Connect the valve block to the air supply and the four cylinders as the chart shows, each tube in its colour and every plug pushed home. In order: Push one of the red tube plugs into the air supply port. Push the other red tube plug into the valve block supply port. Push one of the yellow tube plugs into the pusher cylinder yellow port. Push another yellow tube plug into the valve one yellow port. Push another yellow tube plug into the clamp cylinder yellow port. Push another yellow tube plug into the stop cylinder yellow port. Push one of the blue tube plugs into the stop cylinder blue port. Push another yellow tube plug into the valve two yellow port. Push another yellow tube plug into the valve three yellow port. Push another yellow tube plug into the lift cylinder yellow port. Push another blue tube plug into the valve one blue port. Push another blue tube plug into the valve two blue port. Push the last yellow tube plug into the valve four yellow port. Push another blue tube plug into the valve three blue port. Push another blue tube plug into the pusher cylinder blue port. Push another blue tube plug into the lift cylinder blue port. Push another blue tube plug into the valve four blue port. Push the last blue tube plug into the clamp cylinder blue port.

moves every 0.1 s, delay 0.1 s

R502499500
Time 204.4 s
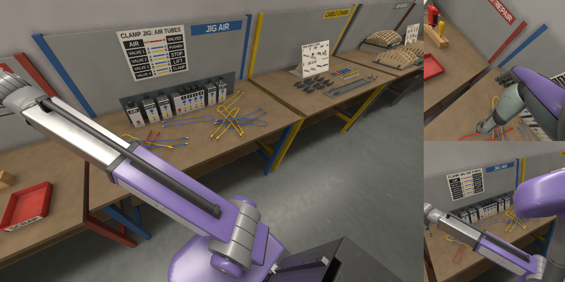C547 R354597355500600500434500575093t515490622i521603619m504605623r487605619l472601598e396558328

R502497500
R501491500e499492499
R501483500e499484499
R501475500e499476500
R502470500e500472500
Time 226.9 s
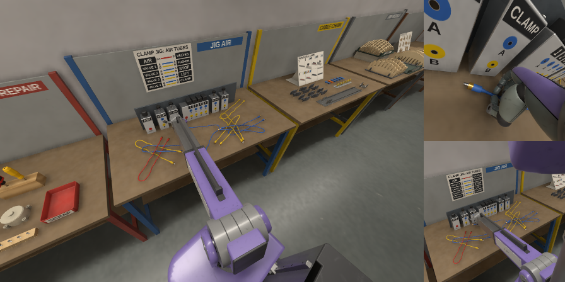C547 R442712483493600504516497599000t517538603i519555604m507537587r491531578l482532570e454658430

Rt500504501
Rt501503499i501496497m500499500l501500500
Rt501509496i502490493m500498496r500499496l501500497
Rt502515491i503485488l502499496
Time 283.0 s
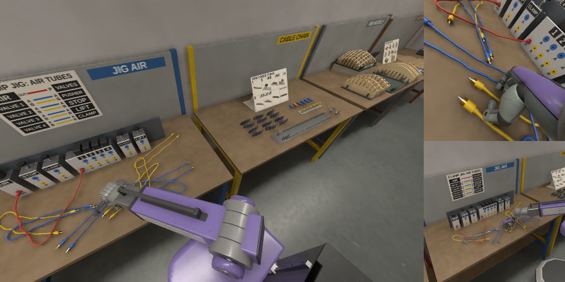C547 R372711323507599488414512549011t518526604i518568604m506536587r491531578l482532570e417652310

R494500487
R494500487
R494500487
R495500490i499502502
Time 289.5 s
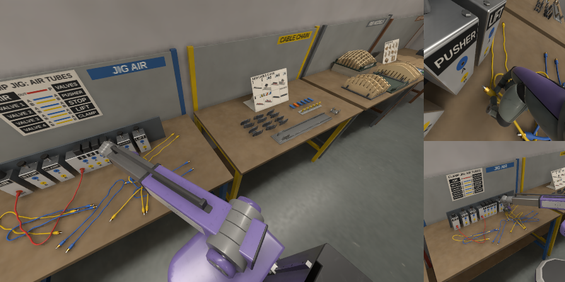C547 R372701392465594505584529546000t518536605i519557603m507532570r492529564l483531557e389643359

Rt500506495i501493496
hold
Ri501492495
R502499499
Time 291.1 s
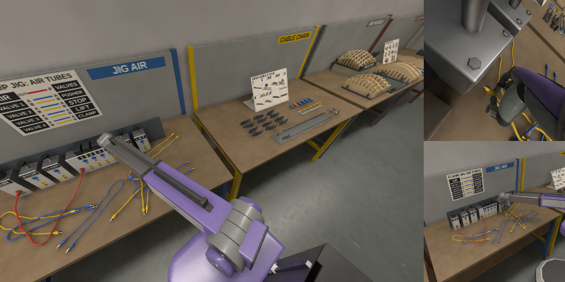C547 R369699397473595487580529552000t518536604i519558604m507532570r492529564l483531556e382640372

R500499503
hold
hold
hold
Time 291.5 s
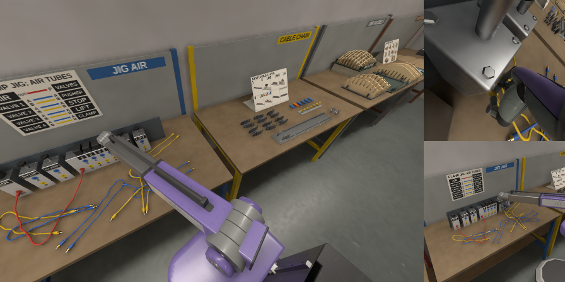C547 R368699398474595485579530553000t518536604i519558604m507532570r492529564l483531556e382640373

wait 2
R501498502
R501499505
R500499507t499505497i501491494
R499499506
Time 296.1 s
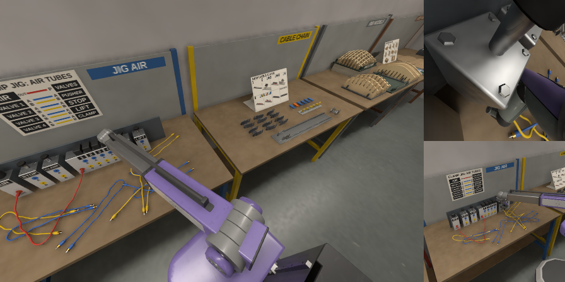C547 R367699402474595485579530553000t518536605i520557603m507532570r492529564l483531556e380640376

R502498499t501510494i501491495
Rt500502499i500498499r500500499
R503499498t500499500i500501500r500500499
Rr499500500
Rt500499500i500501500r499500500
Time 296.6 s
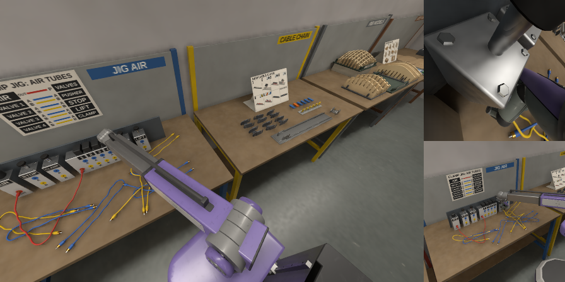C547 R367699402474595485579530553000t518535606i519557603m507532570r493529564l483531556e380640376

Rt500498500i500502501r499500500
R501499500t500495501i500505501r500500499
Rt499492499i499510502m500501507r500500503l499501504
Rt499491500i498510502m499501511l500500505
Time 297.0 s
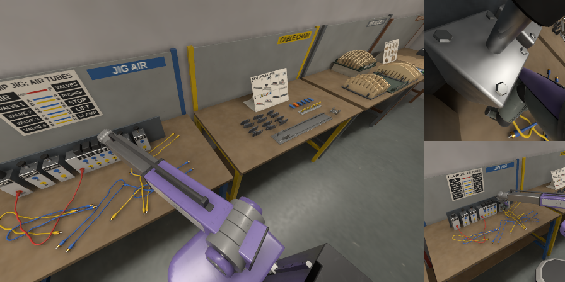C547 R367699402474595485579530553002t518530606i519563604m507532571r492529565l483531557e380640376

Rt499496499m499503512r499502509l500501510
Rt500499499m499503510l500500506
Rr500501504l500501508
Rr500501503l500501506
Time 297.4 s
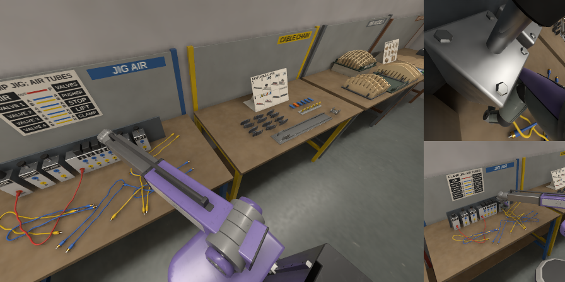C547 R367699402474595485579530553012t518526604i517569606m506535584r491530574l482531565e380640376

Rm500501502r500501503l500500504
R501495499r499501503l500501502
R502488497l500501502
R505479494m500500501r500500501
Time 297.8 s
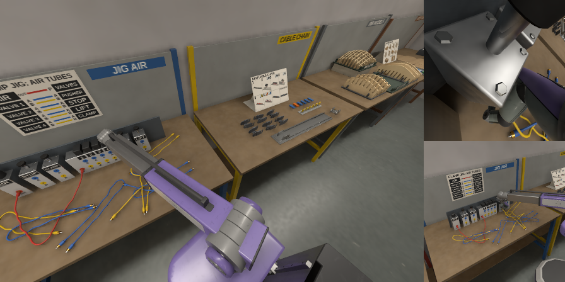C547 R367698401474595485579530553012t518526604i517570606m506536586r491531578l482532569e380639376

R511472489500498500500
R520470486500494501500
R534475486500488501500
R546482488499482502500
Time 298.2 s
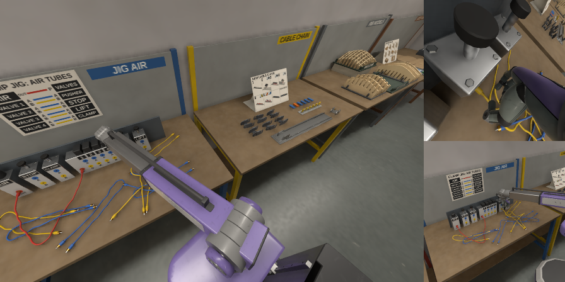C547 R374688397474595484575530559012t518526604i517570606m506536587r491532578l482532570e388630371

R553490490499478502500
R552497492499478502500
R545503493499480502500
R537507495499484501500
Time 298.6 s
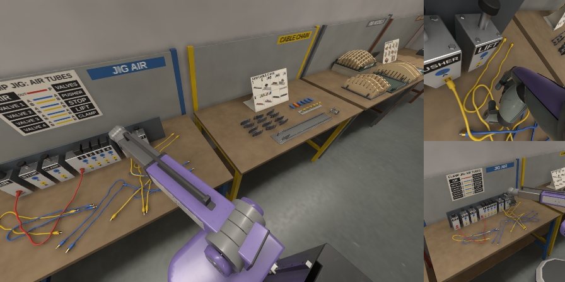C547 R395688391477594476555533577012t518526604i517570606m506536587r491532578l482532570e413630364

R528508496499488501500
R520506497500492501500
R511502498
R504500499500498500500
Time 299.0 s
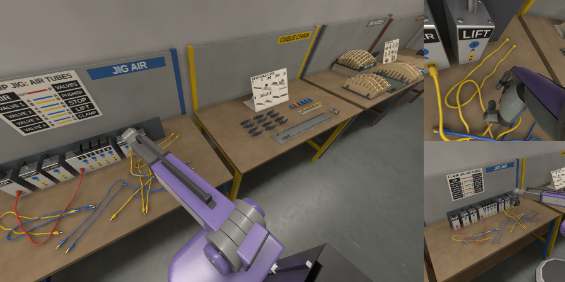C547 R403691390479594472545534583012t518526604i517570606m506536587r491532578l482532570e423632362

hold
R501499500
hold
B495501500
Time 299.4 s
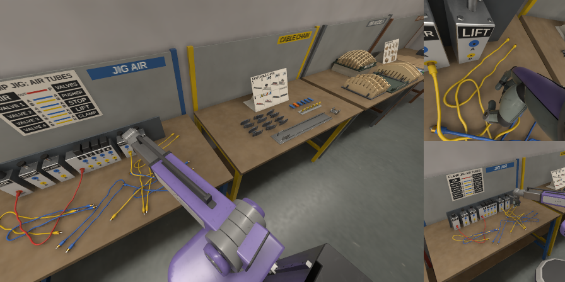C547 R400689392480594472545534583012t518526604i517570606m506536587r491532578l482532570e420630364

B484504500
B470508500
B457511500
B447513500
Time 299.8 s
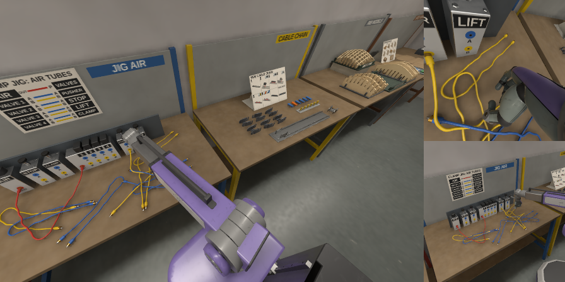C547 R407690386480594472544534583012t518526604i517570606m506536587r491532578l482532570e427631358

B440515499
B437516499
B436516500
B440515500
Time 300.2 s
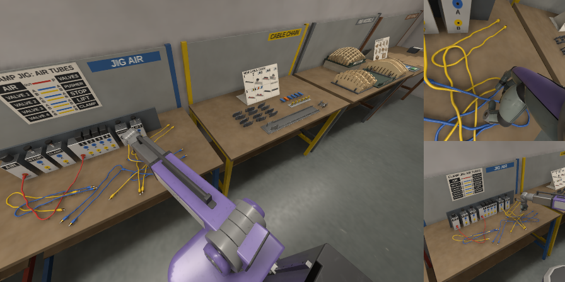C547 R403688390480594472544534583012t518526604i517570606m506536587r491532578l482532570e422629363

B448513500
B458511500
B470508500
B484504500
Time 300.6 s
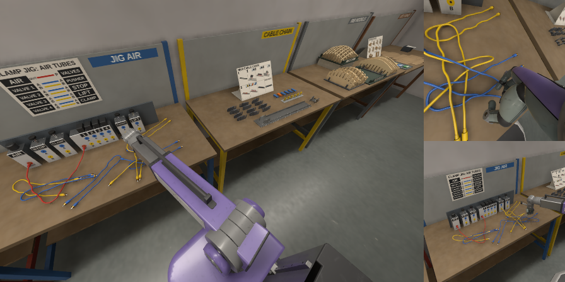C547 R403691389480594472545534583012t518526604i517570606m506536587r491532578l482532570e422633361

hold
hold
hold
hold
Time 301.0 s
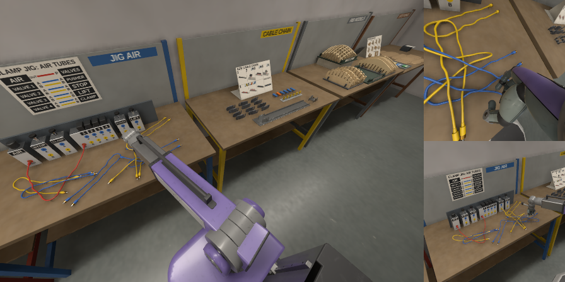C547 R403690392480594472545534583012t518526604i517570606m506536587r491532578l482532570e423631364

hold
hold
R512502501500495501500
R524505502499489501500
R539509502499481501500
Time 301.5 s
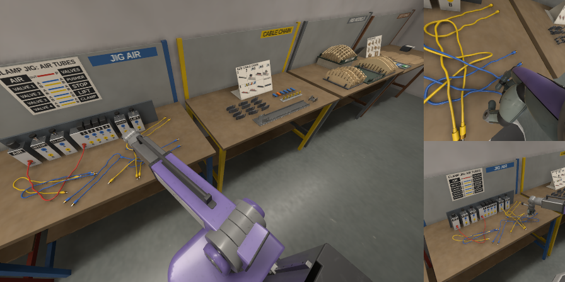C547 R406686392481594471541534585012t518526604i517570606m506536587r491532578l482532570e428628364

R547511502499477502500
R549513502499476502500
R545513502499479502500
R535512502499483501500
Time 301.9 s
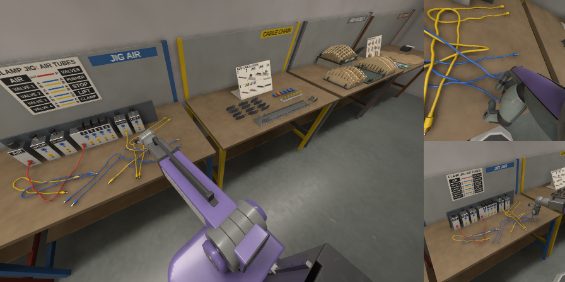C547 R422695393487593465516536592012t518526604i517570606m506536587r491532578l482532570e446636366

R526508501499488500500
R514504501499493500500
hold
hold
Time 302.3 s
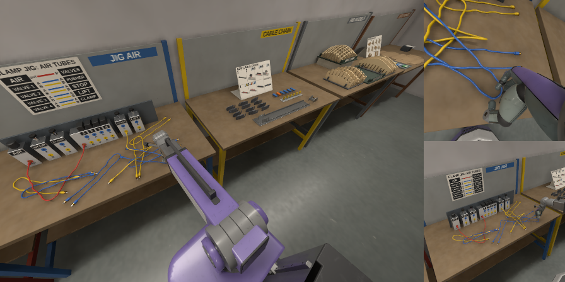C547 R431698394492592462502538593012t518526604i517570606m506536587r491532578l482532570e453637367

hold
hold
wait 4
R493497506503504500500
R484495513507508500500
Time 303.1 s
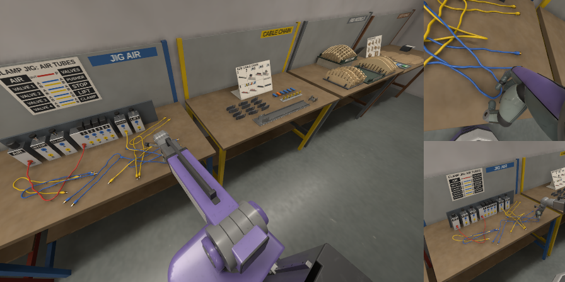C547 R430698394492593463503537593012t518526604i517570606m506536587r491532578l482532570e452637367

R472494522511514499500
R466494527513517498500
R465498529513518497500
R468503527512516497500
